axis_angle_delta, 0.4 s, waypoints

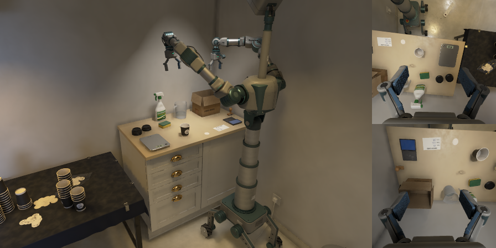R 516 -96 488, 0 0 -100, 0 100 0, 96. L 461 349 559, -24 0 -97, 0 100 0, 96. Base. Camera -996 1331 959, 73 -54 -42, -60 -80 0

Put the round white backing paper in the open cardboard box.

right position: -0.1 0.2 0.0; rotation: -0.89 -0.45 0.04 0.2
left position: 0.0 0.2 0.0; rotation: -0.94 -0.23 0.26 0.1
base: -0.4 1.7 8.9
